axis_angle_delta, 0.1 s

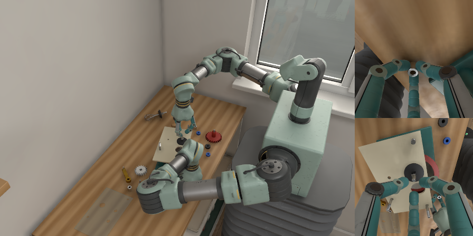R 473 -86 1057, 0 0 -100, -87 50 0, 22, tips 0 -19 147, 16 10 146, -16 9 146. L 358 78 898, 0 0 -100, 100 0 0, 13, tips 0 12 147, 13 -8 146, -13 -8 147. Base. Camera 34 899 2039, 33 -69 -64, -90 -43 0

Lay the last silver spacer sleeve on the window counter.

right position: 0.0 0.0 -0.6; rotation: -0.26 -0.20 0.95 0.1; gripper: 2.2; index: 0.0 0.0 0.0; middle: 0.0 -0.1 0.0
left position: 0.0 0.0 0.0; gripper: 0.0; thumb: 0.0 -0.4 -0.1; index: -0.4 0.3 -0.1; middle: 0.4 0.3 -0.2
base: 0.0 0.0 0.0
